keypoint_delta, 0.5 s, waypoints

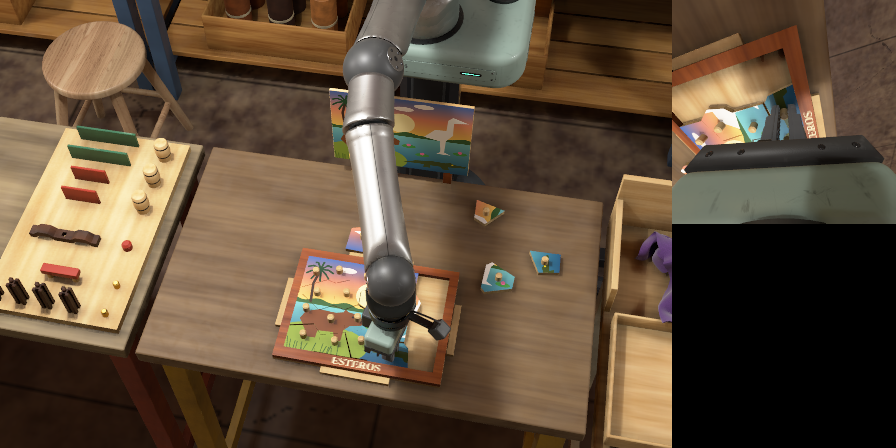R 21 1453 765, 0 100 0, -41 0 -91, 11. Base. Camera 1480, -4 81 58, 100 5 0

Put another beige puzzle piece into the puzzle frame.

R500500500507500515494500484 B500501500
